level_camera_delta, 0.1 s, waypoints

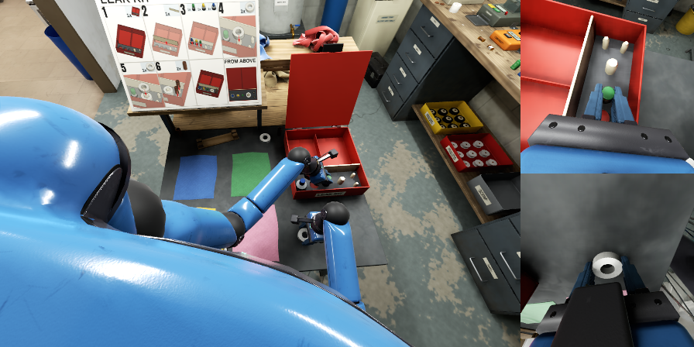R 168 810 200, -21 98 -2, 7 0 -100, 51. L 270 756 409, 64 77 7, 11 0 -99, 20. Base. Head 26 60. Camera 825, 0 87 50, 100 0 0

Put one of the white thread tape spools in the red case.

R500500500500500501489 L500508500500499500480 B501500500 E499500
